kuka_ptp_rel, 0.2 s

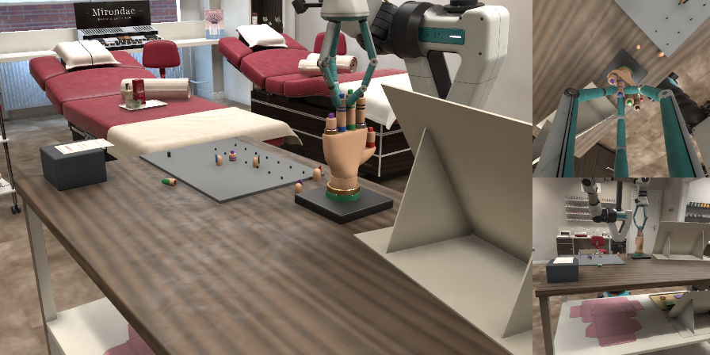R joints 133 21 -106 98 -57 83 64, 437 38 1073, 1 2 -100, -99 -12 -1, 11, tips 0 -14 198, 10 6 198, -9 5 198. Torso joints 280. Base. Camera 1196 757 1285, -59 -74 -33, -78 63 -2

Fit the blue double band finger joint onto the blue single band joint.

PTP_REL {A1 0.24, A2 0.01, A3 0.21, A4 -0.13, A5 0.23, A6 0.32, A7 -0.02}
GRIP(0.0)
